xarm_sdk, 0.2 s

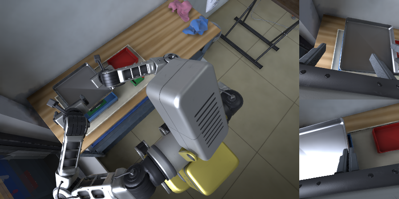R 549 95 982, 64 5 -77, 9 -100 0, 3. L 463 279 1045, 70 1 -72, 2 -100 0, 110. Base. Camera 112 178 1746, 22 -25 -94, -63 -78 6
right.set_servo_cartesian([548.6, 94.5, 981.7, 179.8, -39.8, 5.3])
right.set_gripper_position(20)
left.set_servo_cartesian([463.0, 278.8, 1045.5, 179.8, -44.2, 1.0])
left.set_gripper_position(850)
base.move(0.0, 0.0, 0.0)

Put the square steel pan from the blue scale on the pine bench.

right.set_servo_cartesian([548.7, 63.4, 982.7, 180.6, -39.8, 4.8])
right.set_gripper_position(0)
left.set_servo_cartesian([462.7, 278.8, 1045.5, 179.8, -44.2, 1.0])
base.move(-0.1, 0.0, 0.0)
